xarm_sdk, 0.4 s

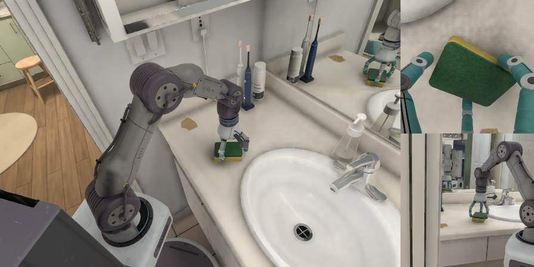R 383 -217 845, -1 0 -100, -21 98 0, 84, tips 0 -51 125, 41 24 125, -41 24 125. Camera -135 -347 1446, 66 29 -69, 29 -95 -12
arm.set_servo_cartesian([383.2, -217.3, 844.8, 179.8, -0.3, -167.6])
arm.set_gripper_position(599)
arm.move_thumb(0.0, -51.4, 124.6)
arm.move_index(41.1, 23.7, 124.8)
arm.move_middle(-41.0, 23.7, 124.8)

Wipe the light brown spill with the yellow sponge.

arm.set_servo_cartesian([383.2, -216.8, 841.3, 179.8, -0.2, -167.6])
arm.set_gripper_position(714)
arm.move_thumb(0.0, -56.4, 122.8)
arm.move_index(49.1, 28.8, 123.0)
arm.move_middle(-49.1, 28.7, 123.0)
